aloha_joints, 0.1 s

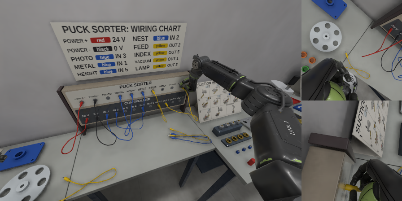R joints 96 50 -87 59 83 -78 123, 648 -408 254, 52 51 -68, -9 -76 -64, 0, tips 13 36 105, 19 56 108, 6 45 63, -10 42 56, -22 41 51. L joints 55 91 -31 117 119 -88 104, 344 300 328, -4 -87 -49, -37 -44 82, 14, tips 17 -26 106, 17 -68 108, 7 -44 74, -10 -40 66, -21 -39 59. Torso joints 476. Base. Head -17 36. Camera 100 -24 611, 78 -24 -58, -29 -96 0
[0.962, 1.585, -0.541, 2.035, 2.070, -1.544, 1.824, 0.15, 0.017, -0.026, 0.106, 0.017, -0.068, 0.108, 0.007, -0.044, 0.074, -0.010, -0.040, 0.066, -0.021, -0.039, 0.059, 1.668, 0.877, -1.514, 1.036, 1.449, -1.359, 2.148, 0.00, 0.013, 0.036, 0.105, 0.019, 0.056, 0.108, 0.006, 0.045, 0.063, -0.010, 0.042, 0.056, -0.022, 0.041, 0.051, 0.476, 0.000, 0.000, 0.000, -0.297, 0.627]

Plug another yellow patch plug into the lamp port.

[0.969, 1.568, -0.533, 2.026, 2.064, -1.563, 1.834, 0.15, 0.017, -0.026, 0.106, 0.017, -0.068, 0.108, 0.007, -0.044, 0.074, -0.010, -0.040, 0.065, -0.021, -0.039, 0.059, 1.703, 0.852, -1.571, 0.994, 1.487, -1.333, 2.132, 0.00, 0.020, 0.051, 0.097, 0.022, 0.040, 0.097, 0.007, 0.044, 0.063, -0.010, 0.042, 0.056, -0.021, 0.041, 0.052, 0.472, 0.000, 0.000, 0.000, -0.297, 0.627]
